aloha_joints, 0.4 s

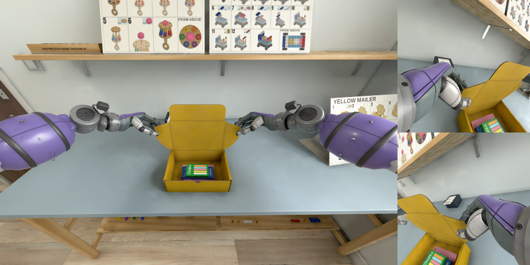R joints 103 56 -74 83 122 -37 19, 628 -155 180, -8 82 -57, 100 9 0, 21, tips 15 29 124, 21 64 125, 4 66 125, -13 65 122. L joints 104 57 -76 83 124 -36 17, 627 165 179, -7 -82 -57, -100 9 0, 26, tips 15 -26 124, 21 -67 125, 4 -68 125, -13 -65 122. Torso joints 362. Base. Head 0 36. Camera 194 0 477, 81 0 -58, 0 -100 0
[1.812, 0.991, -1.327, 1.450, 2.162, -0.635, 0.298, 0.27, 0.015, -0.026, 0.124, 0.021, -0.067, 0.125, 0.004, -0.068, 0.125, -0.013, -0.065, 0.122, 1.796, 0.971, -1.300, 1.454, 2.122, -0.640, 0.328, 0.22, 0.015, 0.029, 0.124, 0.021, 0.064, 0.125, 0.004, 0.066, 0.125, -0.013, 0.065, 0.122, 0.362, 0.000, 0.000, 0.000, 0.000, 0.621]

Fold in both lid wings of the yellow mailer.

[1.829, 1.008, -1.364, 1.503, 2.102, -0.569, 0.390, 0.15, 0.015, -0.031, 0.124, 0.021, -0.058, 0.125, 0.004, -0.060, 0.125, -0.013, -0.060, 0.122, 1.810, 0.984, -1.330, 1.499, 2.068, -0.584, 0.410, 0.13, 0.015, 0.034, 0.124, 0.021, 0.059, 0.125, 0.004, 0.061, 0.125, -0.013, 0.059, 0.122, 0.362, 0.000, 0.000, 0.000, 0.000, 0.621]
